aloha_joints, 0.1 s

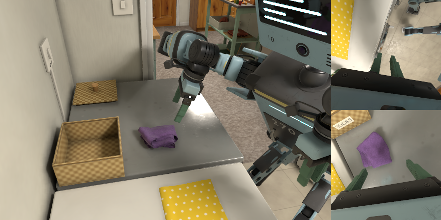R joints 147 57 -81 131 -84 108 -74, 433 -268 100, 29 -19 -94, -55 -83 0, 110. L joints 157 42 -87 119 122 -99 155, 397 160 136, 0 -1 -100, -97 25 0, 24. Torso joints 256. Base. Camera 869 280 558, -48 -68 -55, -82 57 1
[2.739, 0.734, -1.516, 2.070, 2.129, -1.723, 2.711, 0.22, 2.560, 0.993, -1.415, 2.280, -1.464, 1.891, -1.294, 1.00, 0.256, 0.000, 0.000, 0.000]

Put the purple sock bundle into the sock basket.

[2.743, 0.725, -1.516, 2.070, 2.132, -1.723, 2.719, 0.22, 2.560, 1.004, -1.412, 2.287, -1.464, 1.888, -1.298, 1.00, 0.256, 0.006, 0.011, 0.038]
